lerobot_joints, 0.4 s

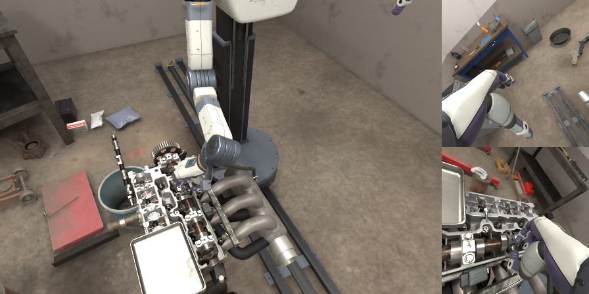R joints 15 8 11 79 -30 -110 110, 432 -440 742, 0 0 -100, -65 -76 0, 5, tips 16 32 107, 18 60 108, 7 45 63, -10 42 56, -22 42 51. L joints 88 3 -49 77 40 -110 50, 626 -13 1257, 0 0 -100, -100 0 0, 96, tips 15 12 123, 21 -106 124, 4 -106 125, -13 -107 122, -28 -104 102. Torso joints 751. Base. Camera 920 -563 1474, -61 29 -74, 44 90 -1
{"right_j1.pos": 14.6, "right_j2.pos": 8.2, "right_j3.pos": 11.3, "right_j4.pos": 78.8, "right_j5.pos": -29.7, "right_j6.pos": -109.9, "right_j7.pos": 110.0, "right_grip.pos": 5, "right_thumb_x.pos": 16.3, "right_thumb_y.pos": 32.0, "right_thumb_z.pos": 106.5, "right_index_x.pos": 18.1, "right_index_y.pos": 59.6, "right_index_z.pos": 107.5, "right_middle_x.pos": 6.8, "right_middle_y.pos": 44.7, "right_middle_z.pos": 63.2, "right_ring_x.pos": -9.8, "right_ring_y.pos": 41.6, "right_ring_z.pos": 56.3, "right_little_x.pos": -21.7, "right_little_y.pos": 41.6, "right_little_z.pos": 50.8, "left_j1.pos": 88.2, "left_j2.pos": 3.0, "left_j3.pos": -48.8, "left_j4.pos": 76.9, "left_j5.pos": 40.2, "left_j6.pos": -109.6, "left_j7.pos": 49.8, "left_grip.pos": 100, "left_thumb_x.pos": 15.0, "left_thumb_y.pos": 12.0, "left_thumb_z.pos": 123.1, "left_index_x.pos": 21.1, "left_index_y.pos": -105.6, "left_index_z.pos": 124.2, "left_middle_x.pos": 4.0, "left_middle_y.pos": -106.2, "left_middle_z.pos": 125.3, "left_ring_x.pos": -12.6, "left_ring_y.pos": -106.9, "left_ring_z.pos": 121.5, "left_little_x.pos": -28.2, "left_little_y.pos": -104.4, "left_little_z.pos": 102.2, "t1.pos": 751.0, "forward.pos": 0.0, "left.pos": 0.0, "turn_left.pos": 0.0}

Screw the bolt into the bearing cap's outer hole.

{"right_j1.pos": -2.7, "right_j2.pos": 20.4, "right_j3.pos": 1.2, "right_j4.pos": 97.2, "right_j5.pos": -15.9, "right_j6.pos": -87.6, "right_j7.pos": 79.3, "right_grip.pos": 6, "right_thumb_x.pos": 17.3, "right_thumb_y.pos": 31.9, "right_thumb_z.pos": 105.8, "right_index_x.pos": 18.0, "right_index_y.pos": 62.4, "right_index_z.pos": 107.6, "right_middle_x.pos": 6.8, "right_middle_y.pos": 43.0, "right_middle_z.pos": 71.1, "right_ring_x.pos": -9.8, "right_ring_y.pos": 40.6, "right_ring_z.pos": 62.3, "right_little_x.pos": -21.3, "right_little_y.pos": 39.5, "right_little_z.pos": 55.4, "left_j1.pos": 88.3, "left_j2.pos": 3.0, "left_j3.pos": -48.7, "left_j4.pos": 76.8, "left_j5.pos": 40.2, "left_j6.pos": -109.6, "left_j7.pos": 49.7, "left_grip.pos": 100, "left_thumb_x.pos": 15.0, "left_thumb_y.pos": 12.0, "left_thumb_z.pos": 123.1, "left_index_x.pos": 21.1, "left_index_y.pos": -105.6, "left_index_z.pos": 124.2, "left_middle_x.pos": 4.0, "left_middle_y.pos": -106.2, "left_middle_z.pos": 125.3, "left_ring_x.pos": -12.6, "left_ring_y.pos": -106.9, "left_ring_z.pos": 121.5, "left_little_x.pos": -28.2, "left_little_y.pos": -104.4, "left_little_z.pos": 102.2, "t1.pos": 750.4, "forward.pos": -0.3, "left.pos": 0.0, "turn_left.pos": 0.0}
